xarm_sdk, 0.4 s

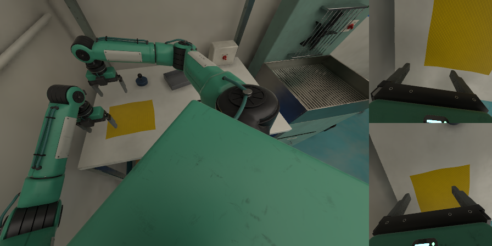R 660 -247 134, -1 0 -100, -69 -73 1, 110. L 582 -85 76, 0 1 -100, -69 -72 0, 107. Camera 95 -60 584, 30 -44 -85, -83 -56 0
right.set_servo_cartesian([659.7, -246.6, 134.3, 179.7, 0.4, -43.3])
right.set_gripper_position(850)
left.set_servo_cartesian([582.0, -84.6, 76.0, -179.8, 0.3, -43.8])
left.set_gripper_position(825)

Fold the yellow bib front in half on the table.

right.set_servo_cartesian([708.7, -211.6, 100.3, 179.5, -0.2, -43.2])
right.set_gripper_position(350)
left.set_servo_cartesian([582.5, -84.0, 47.6, -179.8, 0.0, -43.8])
left.set_gripper_position(353)
